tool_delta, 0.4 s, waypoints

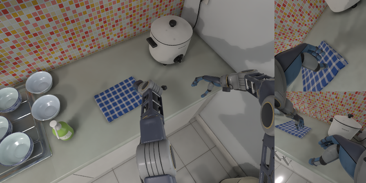R 298 743 416, -49 83 -27, -49 0 87, 57, tips 13 5 105, 18 74 105, 3 74 105, -10 75 102. L 17 835 459, 0 100 0, 49 0 -87, 25, tips 8 -20 105, 23 -58 107, 2 -57 106, -11 -58 103. Camera 1759, 0 88 48, 100 0 0

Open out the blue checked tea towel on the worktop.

R500500500500500500501t500500500i500500500m500500500r500500500 L499489545500500500516t504507500i495492498m502491499r500492500
